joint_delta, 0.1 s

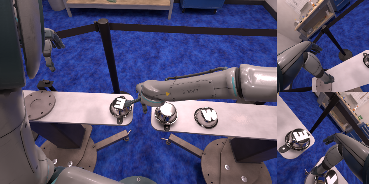R joints 113 7 53 105 48 49 -105, 476 114 112, -1 -3 -100, 87 50 -2, 93, tips 15 -10 122, 24 104 119, 6 105 123, -9 31 78, -18 32 70. L joints 165 -19 -48 126 -125 44 100, 429 418 335, 0 0 -100, -94 -33 0, 93, tips 15 10 122, 21 -103 119, 4 -105 123, -13 -106 119, -28 -102 98. Torso joints 770. Camera 119 22 696, 55 17 -81, 29 -96 0

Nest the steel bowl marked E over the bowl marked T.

R485448520457509511509500t500501500i500501500r500500500l500500500 L500501500500500500500500
